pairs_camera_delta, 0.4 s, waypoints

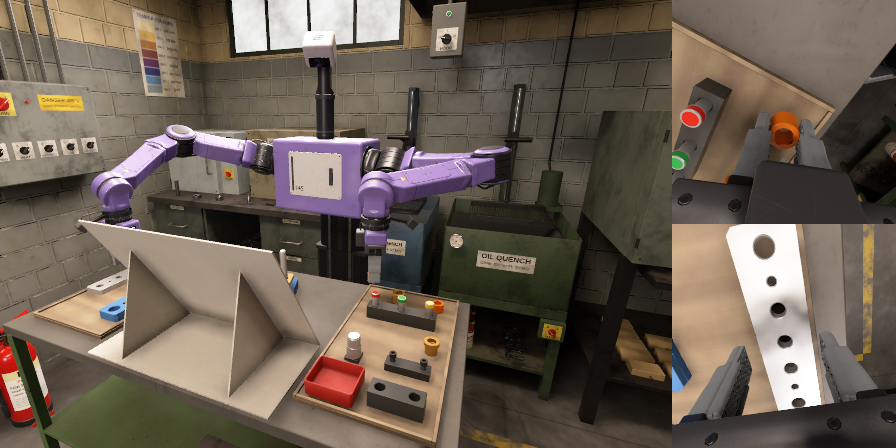R -588 107 989, 1 95 31, -92 -11 37, 66. L 94 125 865, 0 95 30, 8 -30 95, 27. Base. Camera 453, -1 -95 -30

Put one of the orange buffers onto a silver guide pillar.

R: position x=-1 y=+1 z=+0 rotation rx=+0.0 ry=+0.1 rz=+0.0 | L: position x=-156 y=-80 z=-12 rotation rx=+0.2 ry=+0.0 rz=+0.0 grip=-27 | base forward=+0 left=+0 turn_left=+0.0
